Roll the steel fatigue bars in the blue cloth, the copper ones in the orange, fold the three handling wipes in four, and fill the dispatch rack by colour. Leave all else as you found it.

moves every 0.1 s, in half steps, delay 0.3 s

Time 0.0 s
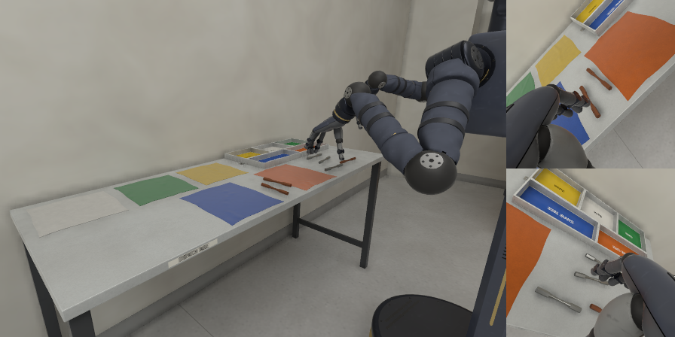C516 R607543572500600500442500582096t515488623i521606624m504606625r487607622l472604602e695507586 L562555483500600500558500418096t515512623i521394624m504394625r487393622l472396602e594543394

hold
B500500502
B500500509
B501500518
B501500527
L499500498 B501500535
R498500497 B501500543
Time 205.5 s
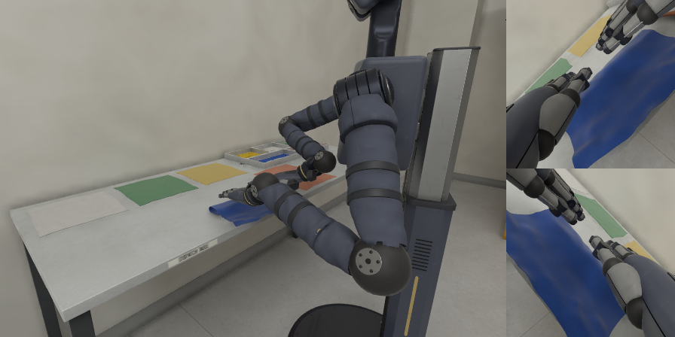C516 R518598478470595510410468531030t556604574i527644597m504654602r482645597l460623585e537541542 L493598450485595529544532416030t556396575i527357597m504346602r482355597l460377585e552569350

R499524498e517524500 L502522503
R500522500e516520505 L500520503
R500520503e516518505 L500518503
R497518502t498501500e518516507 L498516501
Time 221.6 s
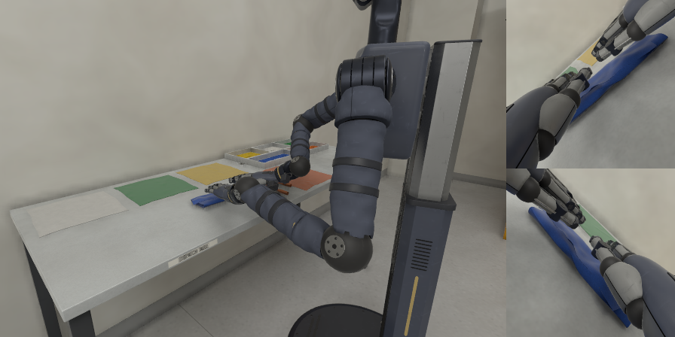C516 R497600497462591513414459530030t556604574i527643597m504653602r482645597l460623585e554541559 L478599469480591535544540420030t556396575i527356597m505347602r482355597l460377585e544573369

hold
hold
hold
hold
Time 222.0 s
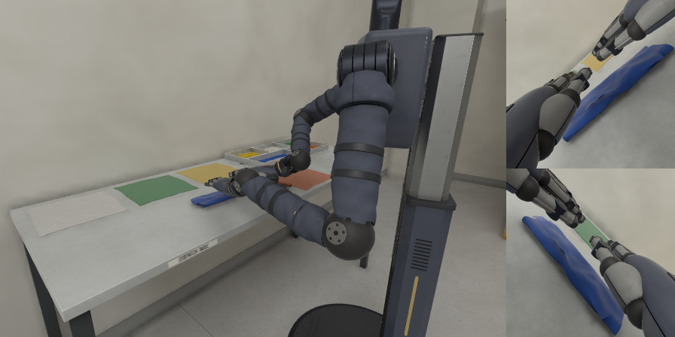C516 R498596498462591513414459530030t556604574i527643597m504653602r482645597l460623585e554534558 L478595469480591535544540420030t556396575i527356597m505347602r482355597l460377585e545566369

B500500502
B498500512
B496500528
L500498497 B494500543
R499498496 B492500555
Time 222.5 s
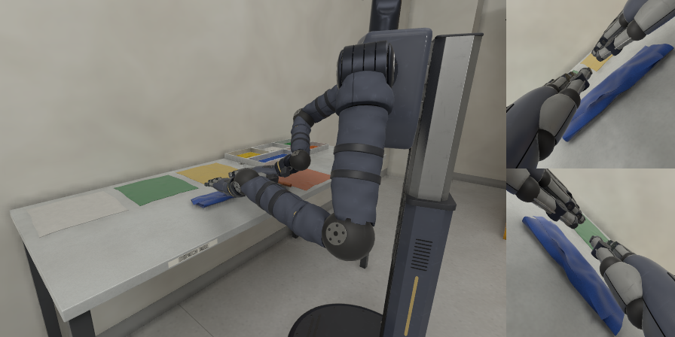C516 R497596497462591513414459530030t556604574i527643597m504653602r482645597l460623585e554535558 L478595469480591535544540420030t556396575i527356597m505347602r482355597l460377585e545566369

B491499564
R500500497 L500500497 B490499571
B490499572
L502500499 B490499571
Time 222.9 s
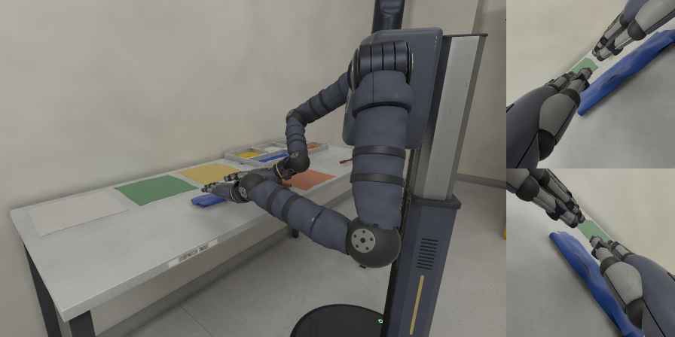C516 R494596485460591509411460520030t556604574i527643597m504653602r482645597l460623585e543535552 L478595454476591533553540426030t556396575i527356597m505347602r482355597l460377585e556566362

B491499566
B492499558
B493500547
R500500503 L500500503 B495500534
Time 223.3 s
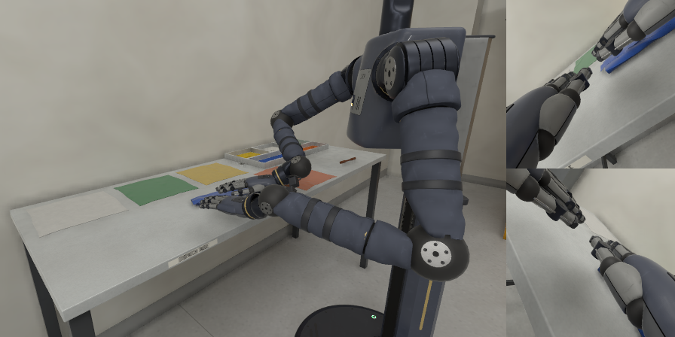C516 R493596461459591500409459500030t556604574i527643597m504653602r482645597l460623585e526535537 L484595427470591527568540439030t556396575i527356597m505347602r482355597l460377585e580566354

B497500519
R500500503 L498500504 B496500506
R500500503 B485500500
B469500499
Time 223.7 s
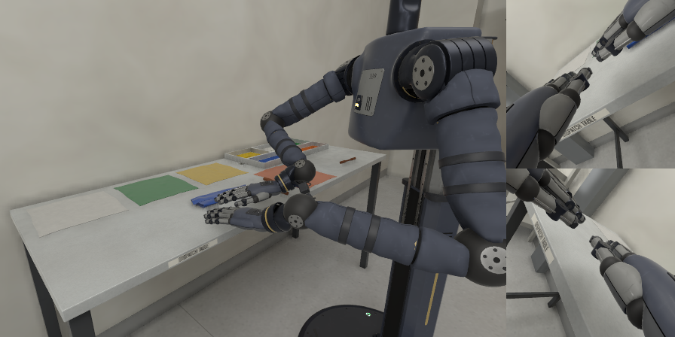C516 R495596444460591494410459487030t556604574i527643597m504653602r482645597l460623585e517535524 L491595410466591522576541449030t556396575i527356597m505347602r482355597l460377585e597566352

B457500499
B454500499
B459500499
B472500500
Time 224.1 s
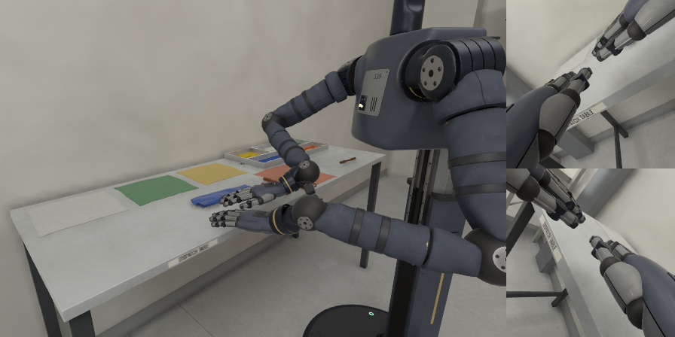C516 R501597444461592494409460485030t556604574i527643597m504653602r482645597l460623585e523535524 L497596410467592522577540450030t556396575i527356597m505347602r482355597l460377585e604566353

B488500499
B498500494
B500500486
B499500476
